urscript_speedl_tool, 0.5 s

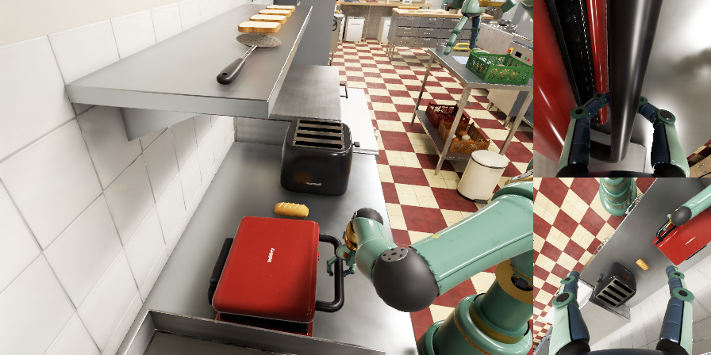R 398 137 676, 0 100 0, -82 0 -58, 83, tips 0 -50 96, 0 49 97. L 181 635 501, -28 96 -5, 95 26 -16, 8, tips 0 9 96, 0 -10 97. Camera 1609, 1 57 82, 100 -1 0

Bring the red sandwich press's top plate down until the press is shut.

speedl(in_tool([0.000, 0.000, 0.000, 0.00, 0.00, 0.00]), a=5) # right
rq_move(0) # right
set_thumb([0.000, 0.000, 0.000]) # right
set_index([0.000, 0.000, 0.000]) # right
speedl(in_tool([0.004, 0.015, 0.080, -0.02, 0.01, 0.01]), a=5) # left
rq_move(228) # left
set_thumb([0.000, 0.005, 0.003]) # left
set_index([0.000, 0.000, 0.000]) # left
